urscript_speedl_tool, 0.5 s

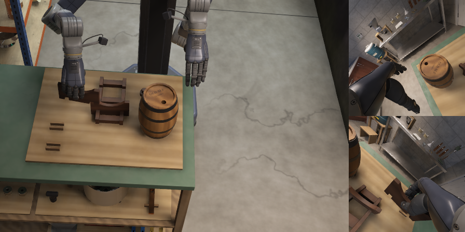R -206 1359 1074, 0 100 0, 11 0 -99, 6, tips 16 35 124, 20 58 126, 3 54 125, -13 50 121, -28 51 109. L 165 1261 1124, 0 100 0, -3 0 100, 96, tips 15 12 123, 21 -106 124, 4 -106 125, -13 -107 122, -28 -104 102. Base. Camera 1543, 7 80 59, 100 -9 0

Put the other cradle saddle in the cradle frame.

speedl(in_tool([0.114, -0.132, -0.005, -0.01, 0.00, 0.00]), a=5) # right
rq_move(255) # right
set_thumb([0.000, 0.000, 0.000]) # right
set_index([0.000, 0.000, 0.000]) # right
set_middle([0.000, 0.000, 0.000]) # right
set_ring([0.000, 0.000, 0.000]) # right
set_little([0.000, 0.000, 0.000]) # right
speedl(in_tool([0.000, 0.000, 0.000, 0.00, 0.00, 0.00]), a=5) # left
rq_move(0) # left
set_thumb([0.000, 0.000, 0.000]) # left
set_index([0.000, 0.000, 0.000]) # left
set_middle([0.000, 0.000, 0.000]) # left
set_ring([0.000, 0.000, 0.000]) # left
set_little([0.000, 0.000, 0.000]) # left
set_base([0.000, 0.000, 0.000])
